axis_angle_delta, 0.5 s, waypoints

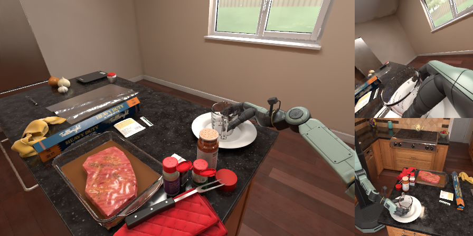R 712 221 63, 18 88 -44, 98 -20 0, 99, tips 19 -17 146, 27 102 150, 6 100 151, -16 94 146. Camera 68 468 485, 85 -6 -53, -8 -100 -3

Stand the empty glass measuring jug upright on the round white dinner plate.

position: 0.0 0.0 0.0; gripper: 10.2; thumb: 0.0 -0.1 0.0; index: 0.0 0.1 0.0; middle: 0.0 0.1 0.0; ring: 0.0 0.1 0.0
